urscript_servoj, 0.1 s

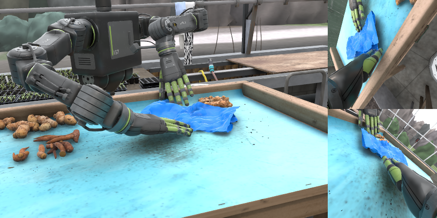R joints 67 65 -74 54 138 -77 -86, 495 -433 865, 3 26 -97, 43 87 25, 29, tips 56 104 74, 27 142 99, 5 154 101, -18 146 97, -40 123 85. L joints 95 -4 -94 91 74 -80 33, 401 -125 924, 4 42 -91, -52 79 34, 31, tips 54 -102 77, 26 -142 99, 3 -155 101, -17 -143 100, -39 -123 85. Torso joints 376. Camera 843 -971 1181, -48 82 -31, 87 49 -5
servoj([1.1622, 1.1411, -1.2877, 0.9499, 2.4024, -1.3415, -1.4974]) # right
rq_move(178) # right
set_thumb([0.056, 0.104, 0.074]) # right
set_index([0.027, 0.142, 0.099]) # right
set_middle([0.005, 0.154, 0.101]) # right
set_ring([-0.018, 0.146, 0.097]) # right
set_little([-0.040, 0.123, 0.085]) # right
servoj([1.6571, -0.0690, -1.6327, 1.5869, 1.2891, -1.3946, 0.5773]) # left
rq_move(173) # left
set_thumb([0.054, -0.102, 0.077]) # left
set_index([0.026, -0.142, 0.099]) # left
set_middle([0.003, -0.155, 0.101]) # left
set_ring([-0.017, -0.143, 0.100]) # left
set_little([-0.039, -0.123, 0.085]) # left
set_torso([0.376])

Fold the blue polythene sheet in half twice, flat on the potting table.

servoj([1.1964, 1.1575, -1.2817, 0.9773, 2.3792, -1.3581, -1.4538]) # right
rq_move(179) # right
set_index([0.026, 0.142, 0.099]) # right
set_middle([0.005, 0.154, 0.102]) # right
set_ring([-0.018, 0.148, 0.094]) # right
servoj([1.6412, -0.0813, -1.6251, 1.5870, 1.2566, -1.4276, 0.5674]) # left
rq_move(174) # left
set_thumb([0.054, -0.102, 0.078]) # left
set_index([0.027, -0.141, 0.100]) # left
set_middle([0.004, -0.154, 0.102]) # left
set_ring([-0.018, -0.143, 0.099]) # left
set_little([-0.039, -0.122, 0.086]) # left
set_torso([0.377])
